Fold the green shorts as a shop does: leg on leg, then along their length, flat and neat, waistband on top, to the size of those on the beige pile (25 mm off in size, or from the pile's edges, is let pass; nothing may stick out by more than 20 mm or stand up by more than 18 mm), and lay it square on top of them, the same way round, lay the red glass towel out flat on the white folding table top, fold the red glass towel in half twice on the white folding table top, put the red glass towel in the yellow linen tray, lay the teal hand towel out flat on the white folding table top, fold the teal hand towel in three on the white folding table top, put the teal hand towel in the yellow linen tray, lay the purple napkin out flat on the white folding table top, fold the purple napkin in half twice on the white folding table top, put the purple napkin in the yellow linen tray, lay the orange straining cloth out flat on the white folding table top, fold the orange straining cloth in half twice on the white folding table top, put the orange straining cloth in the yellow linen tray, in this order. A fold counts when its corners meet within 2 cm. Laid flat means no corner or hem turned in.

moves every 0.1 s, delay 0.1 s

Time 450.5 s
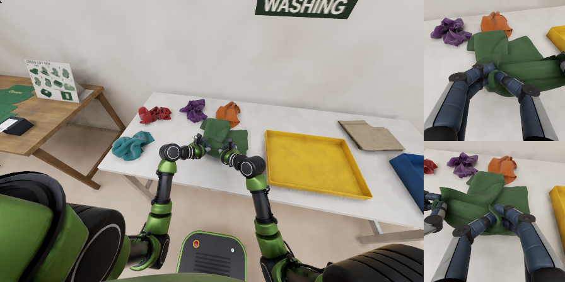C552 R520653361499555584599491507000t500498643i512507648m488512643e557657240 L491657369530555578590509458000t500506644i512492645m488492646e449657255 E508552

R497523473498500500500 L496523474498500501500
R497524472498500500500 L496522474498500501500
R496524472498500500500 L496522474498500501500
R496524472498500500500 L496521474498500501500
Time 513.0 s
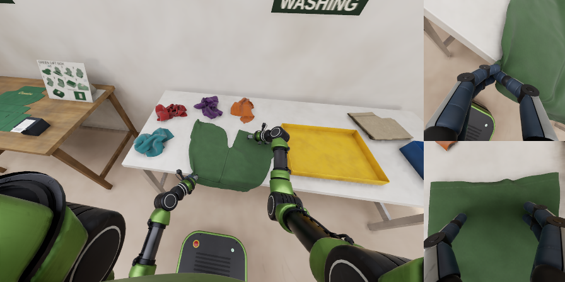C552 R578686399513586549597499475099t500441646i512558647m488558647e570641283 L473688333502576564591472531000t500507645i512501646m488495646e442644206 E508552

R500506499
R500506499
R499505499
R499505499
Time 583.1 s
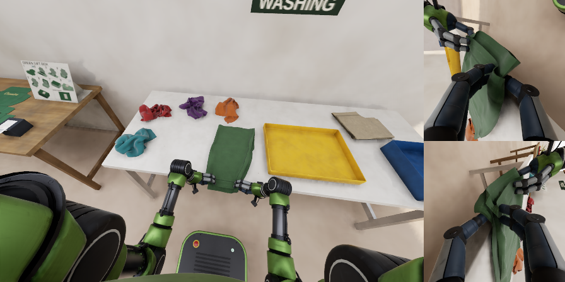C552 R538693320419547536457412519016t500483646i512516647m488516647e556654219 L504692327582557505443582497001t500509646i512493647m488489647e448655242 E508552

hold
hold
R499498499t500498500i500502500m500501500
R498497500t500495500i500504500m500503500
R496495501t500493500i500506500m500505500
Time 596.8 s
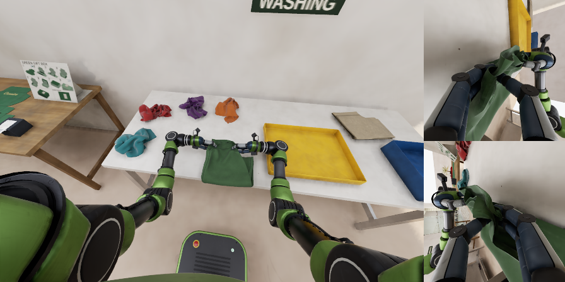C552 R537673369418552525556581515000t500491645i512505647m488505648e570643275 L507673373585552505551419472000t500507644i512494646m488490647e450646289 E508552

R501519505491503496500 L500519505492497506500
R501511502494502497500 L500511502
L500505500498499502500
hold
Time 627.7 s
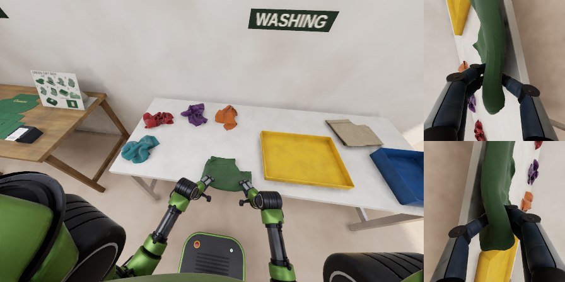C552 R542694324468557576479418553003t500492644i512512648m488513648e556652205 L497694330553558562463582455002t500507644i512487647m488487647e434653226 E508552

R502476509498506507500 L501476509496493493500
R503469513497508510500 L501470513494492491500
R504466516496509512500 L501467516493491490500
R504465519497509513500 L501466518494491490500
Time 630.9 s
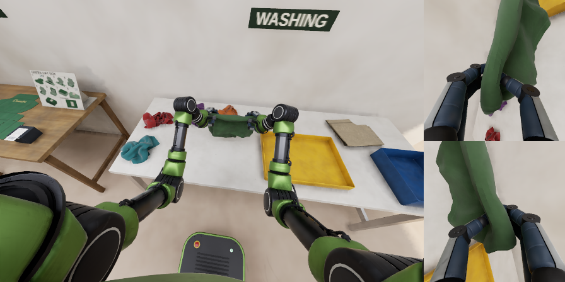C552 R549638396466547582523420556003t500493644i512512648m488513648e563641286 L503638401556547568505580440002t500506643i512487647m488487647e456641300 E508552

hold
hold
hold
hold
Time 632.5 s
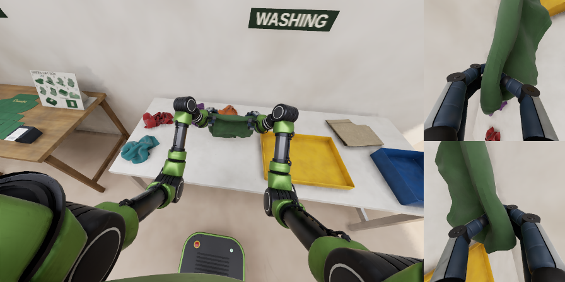C552 R549638396466547582523420556003t500493644i512512648m488513648e563641286 L503638401556547568505580441002t500506643i512487647m488487647e457641300 E508552

hold
hold
hold
hold
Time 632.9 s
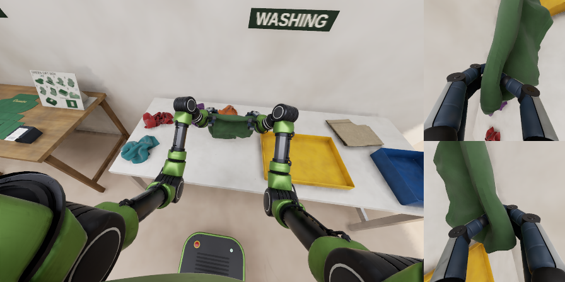C552 R549638396466547582523420556003t500493644i512512648m488513648e563641286 L503638401556547568505580441002t500506643i512487647m488487647e457641300 E508552

hold
hold
hold
hold
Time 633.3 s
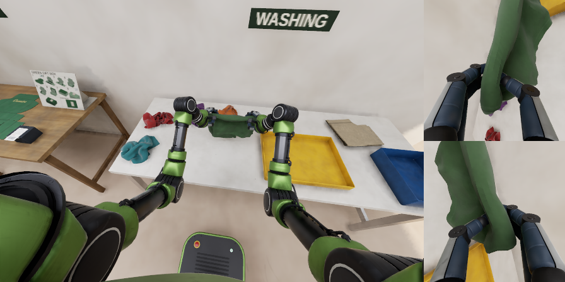C552 R549638396466547582523420556003t500493644i512512648m488513648e563641286 L503638401556547568505580441002t500506643i512487647m488487647e457641300 E508552

hold
hold
hold
hold
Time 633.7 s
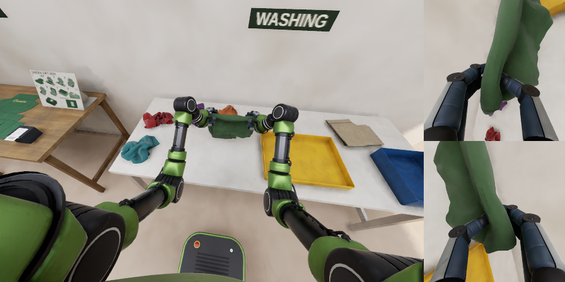C552 R549638396466547582523420556003t500493644i512512648m488513648e563641286 L503638401556547568505580441002t500506643i512487647m488487647e457641300 E508552

B501497500
B502492500
B504487501
B505483501
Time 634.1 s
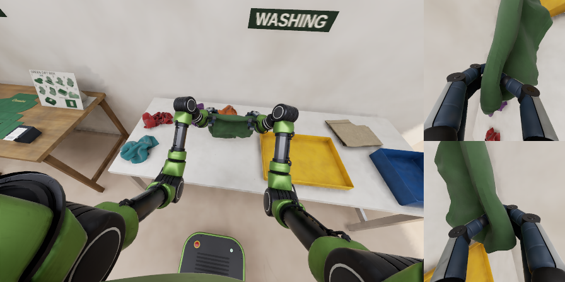C552 R550637396466547582523420556003t500493644i512512648m488513648e564641286 L504638402556547568506580441002t500506643i512487647m488487647e458641300 E508552

B506478501
B507473501
B509469501
B510466501
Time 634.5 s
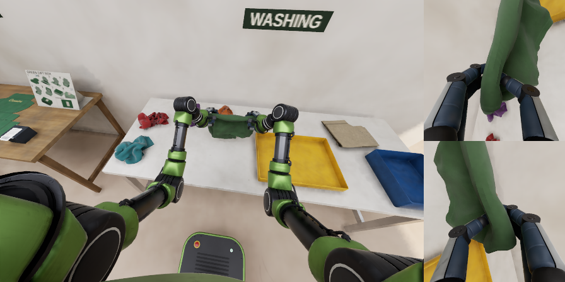C552 R552641398467547582523420555003t500493644i512512648m488513648e563644288 L506641404557547568505580441002t500506643i512487647m488487647e457644302 E508552

B511462502
B512457502
B513454502
B514450502
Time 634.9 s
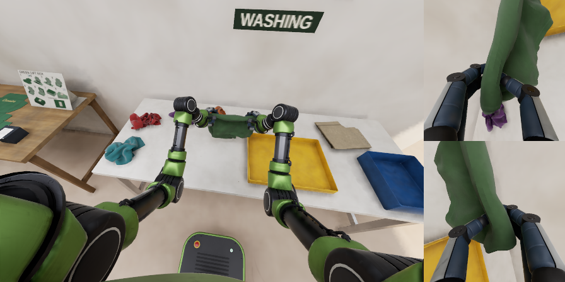C552 R553640401466547582523420556003t500493644i512512648m488513648e565644290 L507640406556547568505580441002t500506643i512487647m488487647e458644304 E508552

B515447503
B516444503
B517441503
B518438503
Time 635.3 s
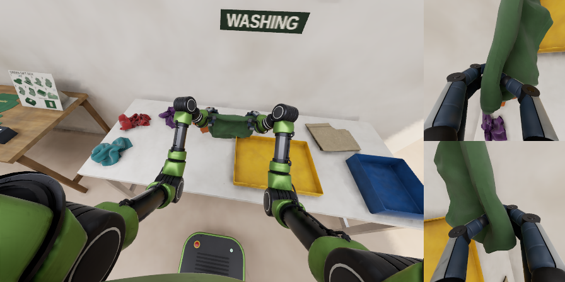C552 R553638397467547582524420555003t500493644i512512648m488513648e562642286 L507638403557547568505580441002t500506643i512487647m488487647e456642301 E508552

B518436503
B519434502
B519433503
B520431503
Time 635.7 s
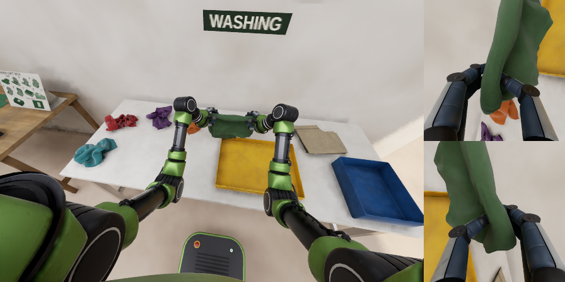C553 R555640398466547582523420556003t500493644i512512648m488513648e565643287 L509640403556547568506580441002t500506643i512487647m488487647e458643301 E508552

B520430503
B520429503
B520428503
B521427503
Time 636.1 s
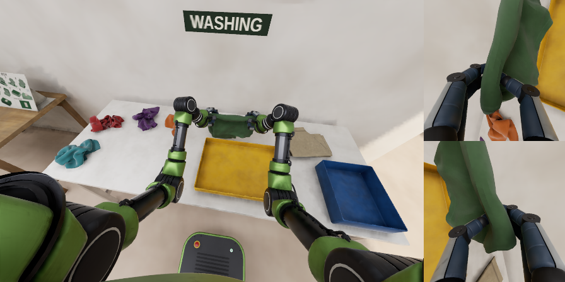C552 R556642400466547582523420556003t500493644i512512648m488513648e565646289 L510642405556547568505580441002t500506643i512487647m488487647e459646303 E508552

B521427503
B521428504
B521429504
B520429503
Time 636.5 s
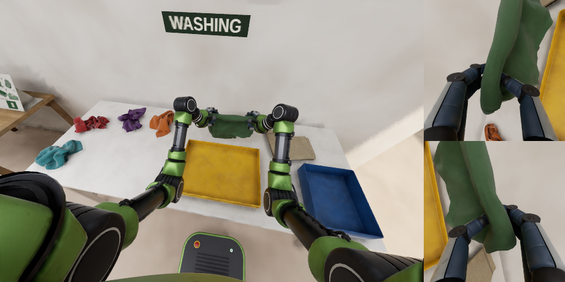C552 R549641398466547581523420556003t500493644i512512648m488513648e559644287 L503641403556547569506580441002t500506643i512487647m488487647e452645301 E508552

B519430503
B519432503
B519434503
B519436503
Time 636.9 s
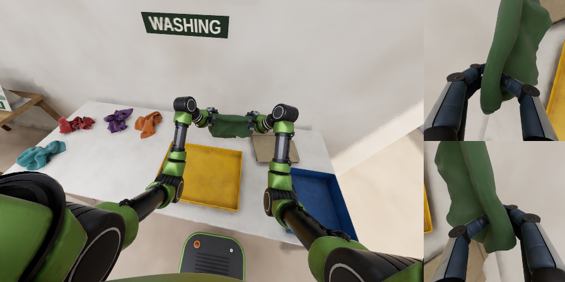C552 R553640396467547582523420555003t500493644i512512648m488513648e562643286 L507640402557547568505580441002t500506643i512487647m488487647e456643301 E508552

B518438503
B517441502
B516443502
B515446502
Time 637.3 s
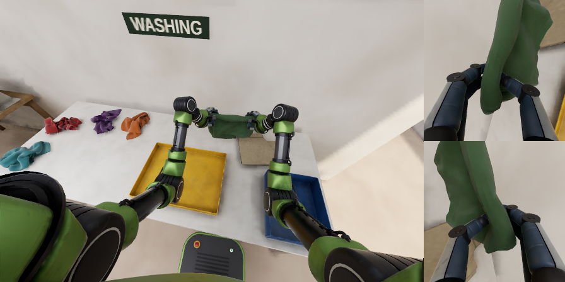C552 R553638399466547581523420556003t500493644i512512648m488513648e564641288 L507638404556547568506580441002t500506643i512487647m488487647e458641301 E508552

B514450503
B513453502
B513457502
B512461502
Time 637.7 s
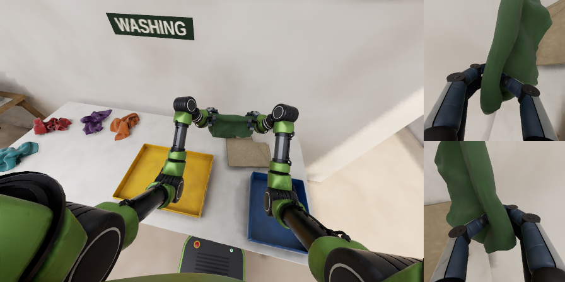C552 R556643399467547582524420555003t500493644i512512648m488513648e565646288 L510643405557547567504580441002t500506643i512487647m488487647e459646304 E508552

B510465502
B508468501
B508473501
B507477501
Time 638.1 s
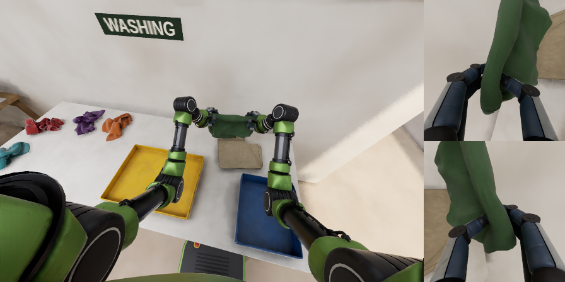C552 R551641396467547582523420555003t500493644i512512648m488513648e562644285 L505641401557547568505580441002t500506643i512487647m488487647e456644300 E508552

B505482501
B503487501
B502491501
hold
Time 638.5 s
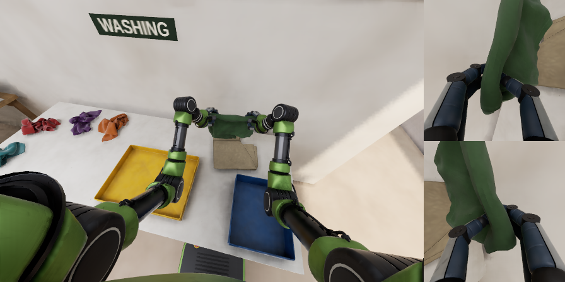C552 R551641392467547582524420555003t500493644i512512648m488513648e562644282 L505641398557547568505580440002t500506643i512487647m488487647e456645297 E508552

hold
hold
hold
hold
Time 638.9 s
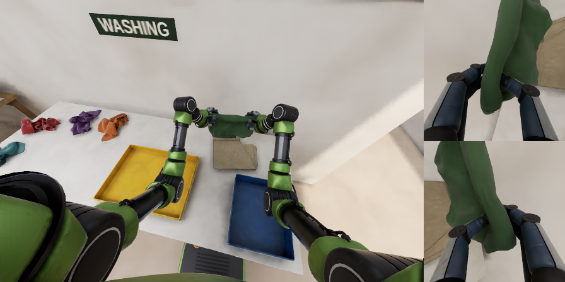C552 R551639396467547582524420555003t500493644i512512648m488513648e563642285 L504639402557547567505580441002t500506643i512487647m488487647e457642301 E508552

hold
hold
hold
hold
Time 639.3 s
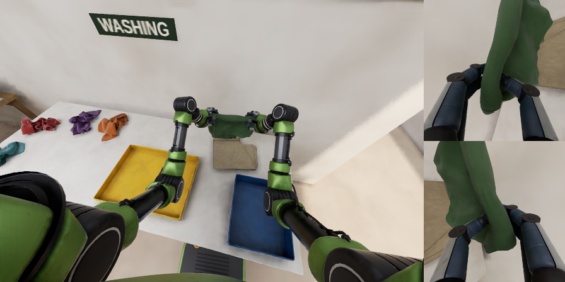C552 R551639396467547582524420555003t500493644i512512648m488513648e563642285 L505639402557547567505580440002t500506643i512487647m488487647e457642301 E508552

R499499499 L499499499
hold
hold
L500499498
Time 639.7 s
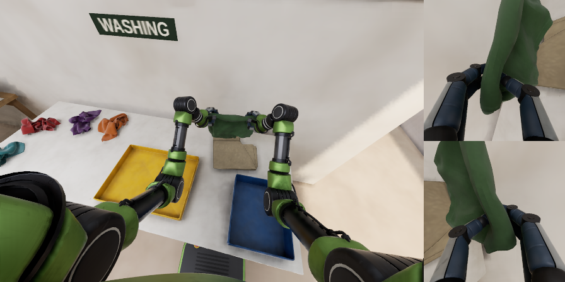C552 R551639396467547582524420555003t500493644i512512648m488513648e563642285 L505639402557547568505580441002t500506643i512487647m488487647e457642301 E508552

hold
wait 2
R503499502500499500500 L503499501
R506499506 L506499504500499500500
R510500512500498500500 L510500507499498500500
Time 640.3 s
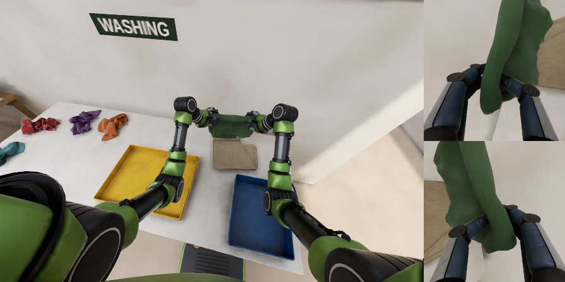C552 R551639396467547582523420555003t500493644i512512648m488513648e563642286 L505639402557547568505580441002t500506643i512487647m488487647e457642301 E508552

R513501516499497500500 L512500510499497501500
R514500519499497500500 L513501512499496501500
R515500519499497500500 L514501513499496501500
R514501519499497499500 L513501514499496500500
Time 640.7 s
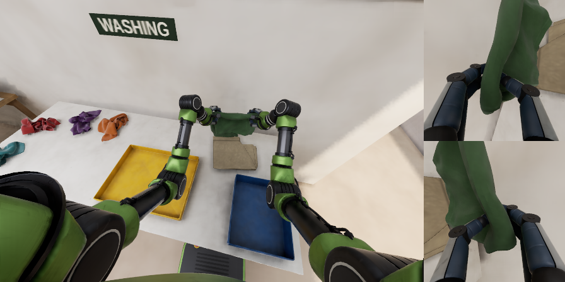C552 R555639402464548580521421557003t500493644i512512648m488513648e565638290 L510639406554548569506580440002t500506643i512487647m488487647e459640303 E508552

R513502519499496499500 L512502514499496500500
R511503520499496499500 L511503516499496501500
R510504521499496499500 L510504516499495501500
R509505521499496499500 L508505517499496501500
